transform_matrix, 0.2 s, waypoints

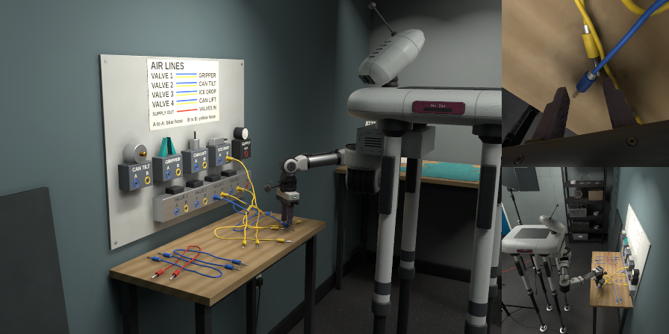R 589 -128 905, 1 2 -100, 81 -59 0, 40. Base. Camera -270 1587 1491, 50 -84 -19, -86 -51 0
matrix: 0.588 0.809 0.012 0.589 0.809 -0.588 0.016 -0.128 0.020 0.000 -1.000 0.905; gripper: 0.040
base: 0.000 0.000 0.000

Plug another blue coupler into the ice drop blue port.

matrix: 0.589 0.808 0.014 0.593 0.808 -0.589 0.016 -0.122 0.021 0.002 -1.000 0.893
